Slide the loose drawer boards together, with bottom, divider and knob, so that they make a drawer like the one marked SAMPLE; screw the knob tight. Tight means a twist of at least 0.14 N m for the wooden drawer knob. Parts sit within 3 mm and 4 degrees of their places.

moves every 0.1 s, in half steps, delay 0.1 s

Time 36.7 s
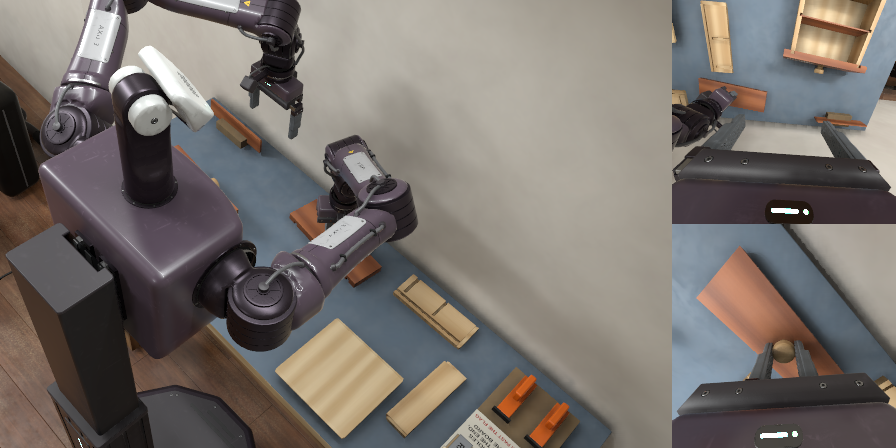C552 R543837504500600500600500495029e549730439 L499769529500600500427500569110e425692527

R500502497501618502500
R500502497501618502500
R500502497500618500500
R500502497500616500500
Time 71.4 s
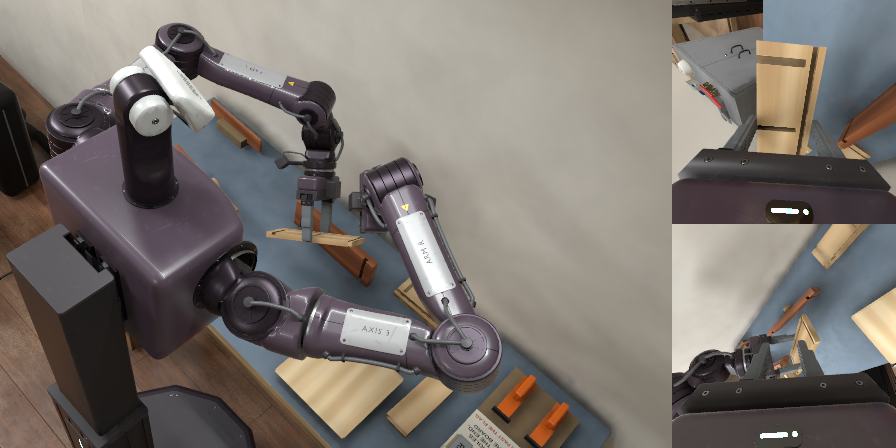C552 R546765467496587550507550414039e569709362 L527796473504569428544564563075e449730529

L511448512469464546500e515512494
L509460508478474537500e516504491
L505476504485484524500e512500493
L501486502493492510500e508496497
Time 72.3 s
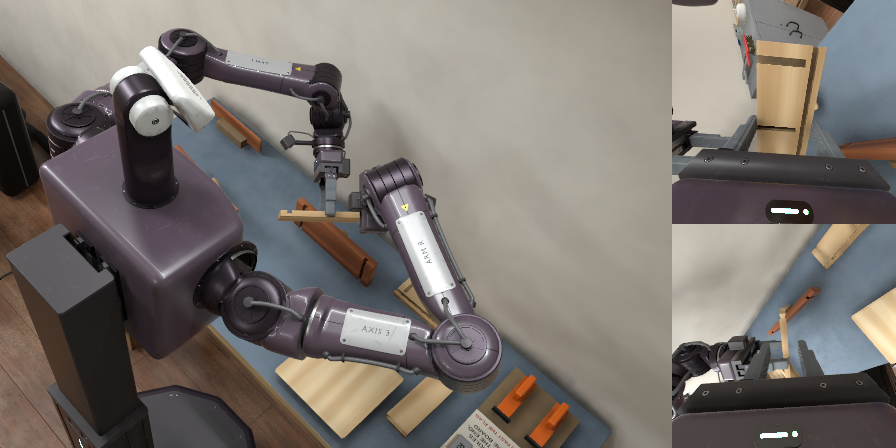C552 R546765467496587550507550414039e569709362 L531784476506550414496587550075e450732528

R496516508
R495528516502502499500
R495536524503502500500
R495540524
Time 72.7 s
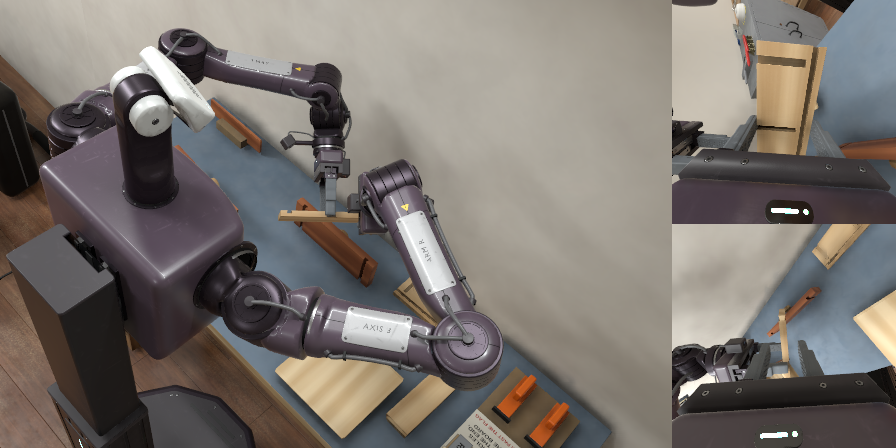C552 R546769469496586550506550414039e570710364 L531784476506550414497586550075e450732528

R496536521
R495530516
R495524514
R497516510
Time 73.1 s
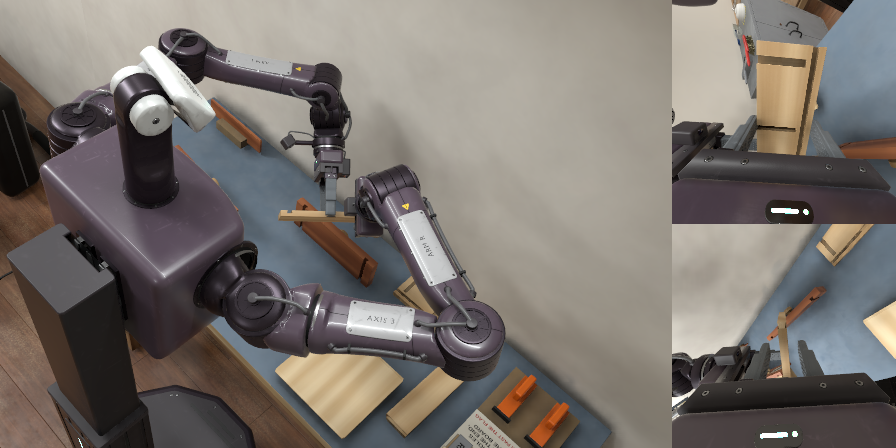C552 R546778474496586550506551414039e571712369 L531784476506550414497586550075e450732528

R496510505
hold
hold
R497498500500500500461
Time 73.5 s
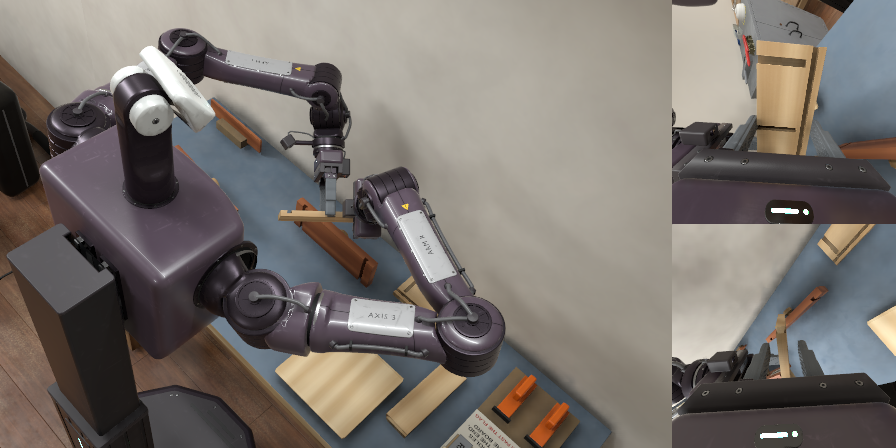C552 R546781476496586551506551414039e572713371 L531784476506550414497586550075e450732528

hold
hold
hold
hold
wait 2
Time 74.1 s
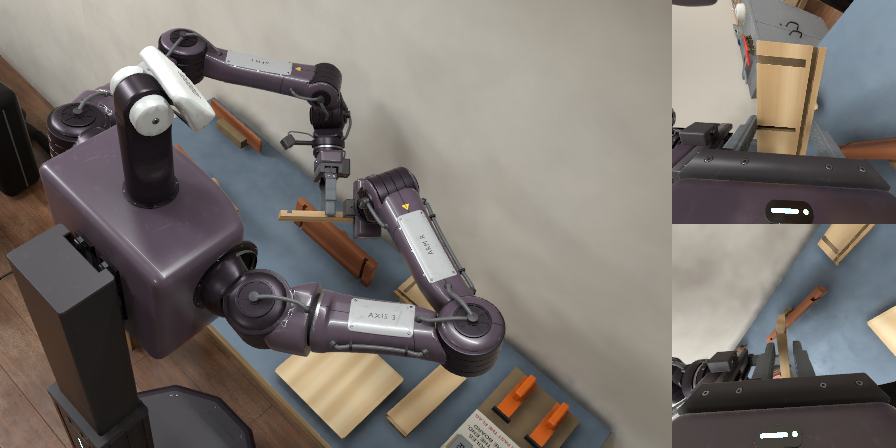C552 R546780476496586551506551414018e572713371 L531784476506550414497586550075e450732528

R497498500
hold
hold
L497498500500500500515
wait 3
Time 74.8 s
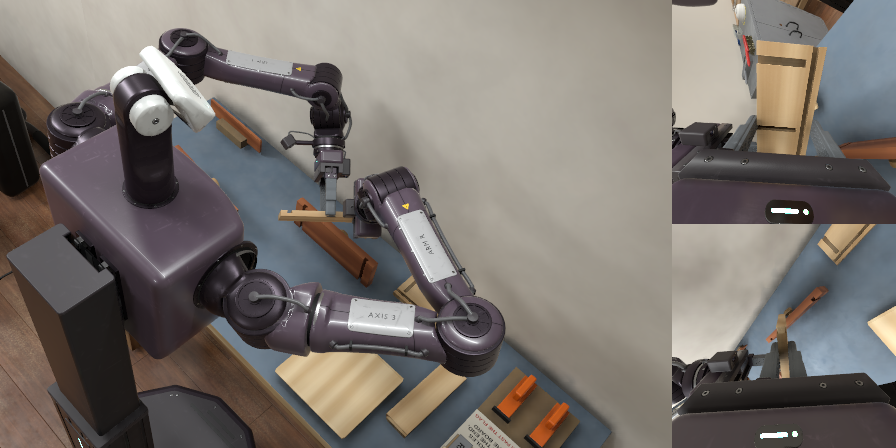C552 R546780476496586551505551414011e572713371 L531784476506550414497586550075e451732528

hold
hold
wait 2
L495496504
L495490514
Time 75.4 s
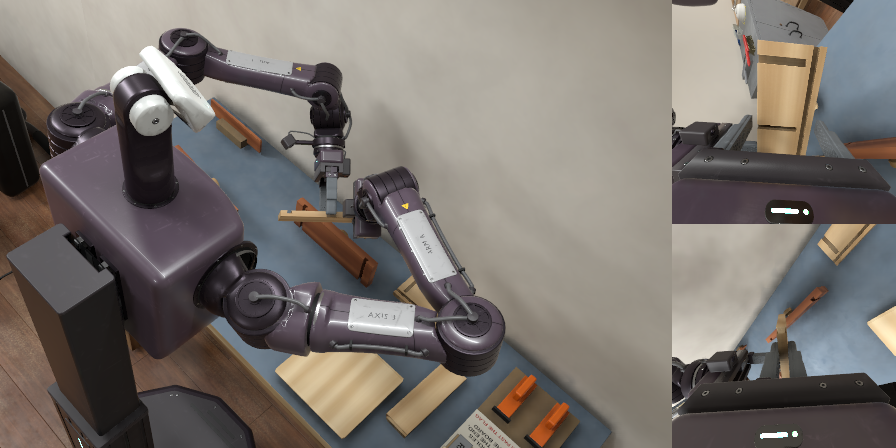C552 R546781476496586550506551414011e572713371 L531784476506550414496586550090e451732528

L495482529
L494472545e508452497
R497502500498496497500 L493470548e509446496
R499512496491488492500 L493474538
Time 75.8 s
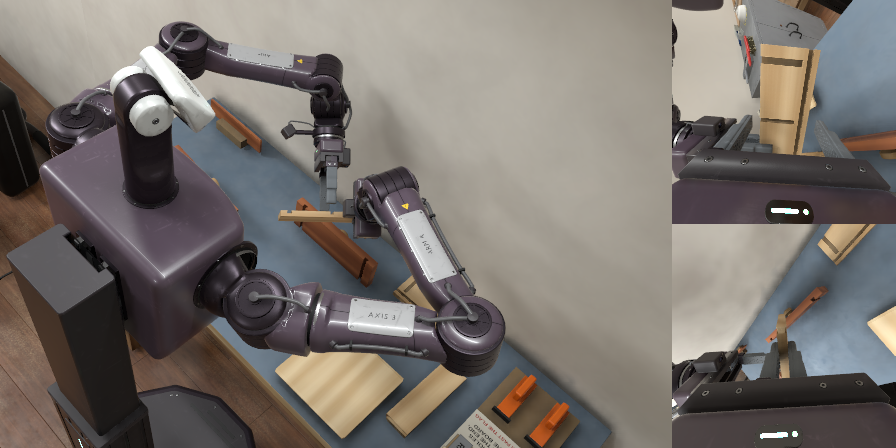C552 R546781476496586550506551414011e572713371 L530780483506550414496587550090e451726528

R502528493480476487500 L494484522498500501500
R505544494471462482500e502478572
R508556491463452481500 L496498501
R509558488460446480500
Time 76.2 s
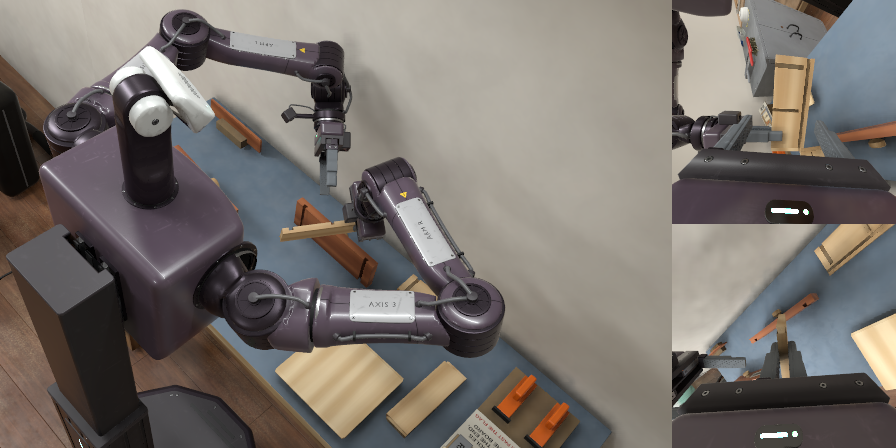C552 R547787475497593537526537411011e572710380 L530777489506550413496587549090e452721527

R508556487461448485500
R508554487464452489500
R504548489474462495500
R502538493485478496500
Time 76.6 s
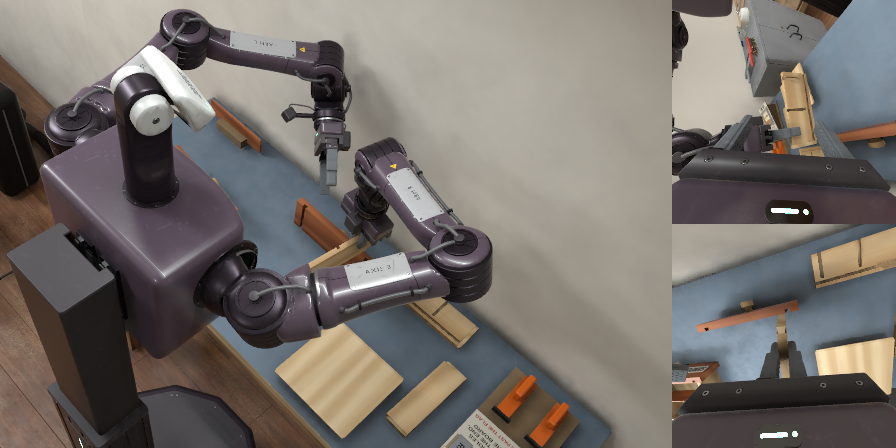C552 R550800473499600508563506423011e570708400 L530777489505550413496587549090e451721527

R499524496494490499500
R499510496
R499504498500500500500
hold
